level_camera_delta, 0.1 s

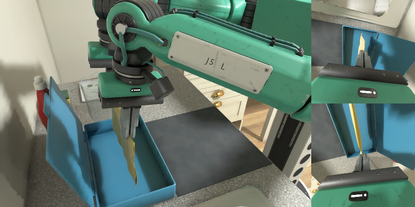R -117 300 497, -15 99 -4, -93 -16 -34, 2. L -59 301 339, -14 99 -7, -93 -16 -34, 2. Base. Camera 485, -1 57 82, 100 2 0

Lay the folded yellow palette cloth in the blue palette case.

R460506486498500506503 L460506484497500506503 B500500500
